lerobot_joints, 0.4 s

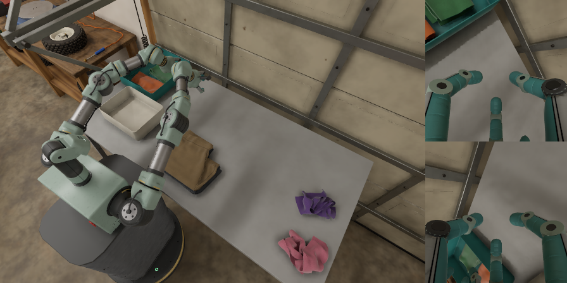R joints 110 -6 -115 32 -99 75 26, 769 -4 1045, 59 2 -81, -80 14 -58, 44, tips 0 -30 146, 26 16 146, -26 15 147. L joints 110 13 -115 40 -92 68 0, 793 166 1042, 58 -8 -81, 80 -11 59, 44, tips 0 30 147, 27 -15 147, -26 -15 147. Torso joints 270. Base. Camera -37 -598 1959, 47 30 -83, 53 -85 0
{"right_j1.pos": 110.0, "right_j2.pos": -6.5, "right_j3.pos": -114.7, "right_j4.pos": 31.8, "right_j5.pos": -99.1, "right_j6.pos": 74.9, "right_j7.pos": 25.8, "right_grip.pos": 31, "right_thumb_x.pos": 0.0, "right_thumb_y.pos": -29.9, "right_thumb_z.pos": 146.3, "right_index_x.pos": 26.2, "right_index_y.pos": 15.6, "right_index_z.pos": 146.4, "right_middle_x.pos": -26.1, "right_middle_y.pos": 15.2, "right_middle_z.pos": 146.7, "left_j1.pos": 110.4, "left_j2.pos": 12.8, "left_j3.pos": -114.8, "left_j4.pos": 40.2, "left_j5.pos": -92.0, "left_j6.pos": 68.1, "left_j7.pos": 0.2, "left_grip.pos": 31, "left_thumb_x.pos": 0.0, "left_thumb_y.pos": 29.9, "left_thumb_z.pos": 146.6, "left_index_x.pos": 26.7, "left_index_y.pos": -15.3, "left_index_z.pos": 147.1, "left_middle_x.pos": -26.0, "left_middle_y.pos": -15.0, "left_middle_z.pos": 147.0, "t1.pos": 270.0, "forward.pos": 0.0, "left.pos": 0.0, "turn_left.pos": 0.0}

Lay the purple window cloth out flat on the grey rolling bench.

{"right_j1.pos": 110.0, "right_j2.pos": -6.5, "right_j3.pos": -114.7, "right_j4.pos": 31.9, "right_j5.pos": -99.1, "right_j6.pos": 74.9, "right_j7.pos": 25.9, "right_grip.pos": 31, "right_thumb_x.pos": 0.0, "right_thumb_y.pos": -29.9, "right_thumb_z.pos": 146.4, "right_index_x.pos": 25.8, "right_index_y.pos": 15.5, "right_index_z.pos": 146.3, "right_middle_x.pos": -26.0, "right_middle_y.pos": 15.2, "right_middle_z.pos": 146.8, "left_j1.pos": 110.4, "left_j2.pos": 12.9, "left_j3.pos": -114.8, "left_j4.pos": 40.4, "left_j5.pos": -92.0, "left_j6.pos": 68.1, "left_j7.pos": 0.3, "left_grip.pos": 31, "left_thumb_x.pos": 0.0, "left_thumb_y.pos": 30.0, "left_thumb_z.pos": 146.6, "left_index_x.pos": 26.9, "left_index_y.pos": -15.7, "left_index_z.pos": 147.3, "left_middle_x.pos": -26.4, "left_middle_y.pos": -15.5, "left_middle_z.pos": 146.8, "t1.pos": 270.0, "forward.pos": -12.9, "left.pos": -128.3, "turn_left.pos": -1.1}
